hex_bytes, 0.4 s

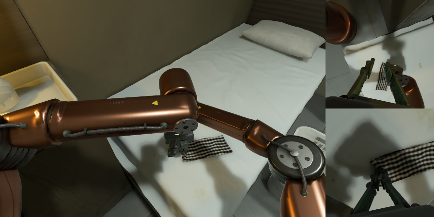R 104 757 377, 15 99 2, 97 -15 20, 5. L 26 515 273, -2 100 0, -14 0 99, 38. Camera 1293, 0 75 66, 100 0 0

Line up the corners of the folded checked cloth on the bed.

80380E801800800800FFF7FF800800800800800BA5
